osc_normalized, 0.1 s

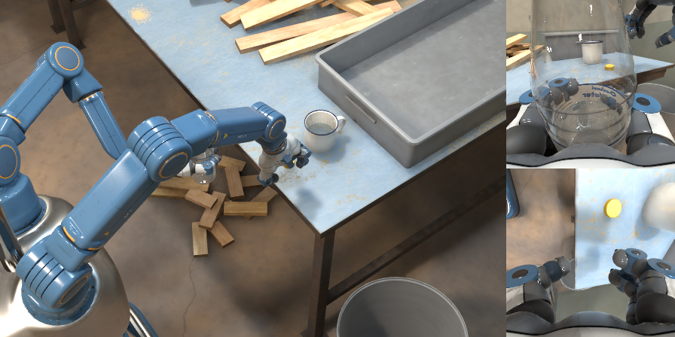R 630 -144 91, 28 1 -96, 96 4 28, 47, tips 0 -35 108, 15 35 110, -15 35 110. L 536 46 32, 93 -37 0, -37 -93 0, 23, tips 0 23 113, 15 -23 115, -15 -23 115. Camera -79 -1062 1535, 35 52 -78, 82 -57 -2

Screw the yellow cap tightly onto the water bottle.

[0.056, 0.059, -0.047, -0.007, 0.054, 0.030, 0.16, 0.000, 0.000, 0.000, 0.000, 0.000, 0.000, 0.000, 0.000, 0.000, 0.000, 0.000, 0.000, 0.000, 0.000, 0.000, 0.85, 0.000, 0.000, 0.000, 0.000, 0.000, 0.000, 0.000, 0.000, 0.000]
